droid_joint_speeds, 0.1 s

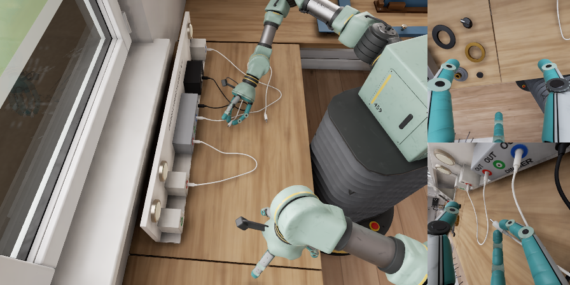R joints 104 71 -142 118 -34 -10 -59, 497 -277 770, 64 55 -53, -44 -31 -84, 55, tips 0 -83 146, 10 4 149, -12 5 148. L joints 115 35 -103 76 -111 119 -90, 561 242 991, 0 0 -100, 0 -100 0, 142, tips 0 82 147, 71 -41 147, -71 -41 147. Torso joints 232. Base. Camera 716 337 1690, -11 -50 -86, -96 29 -4

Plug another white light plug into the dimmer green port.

[0.00, -0.27, -0.04, 0.25, 1.16, -0.98, 0.02, 0.72, 0.000, 0.000, 0.000, 0.000, 0.000, 0.000, 0.000, 0.000, 0.000, -0.02, 0.01, 0.04, 0.01, -0.04, 0.03, -0.01, 0.00, 0.000, 0.000, 0.000, 0.000, 0.000, 0.000, 0.000, 0.000, 0.000, 0.002, 0.000, 0.000, 0.00]
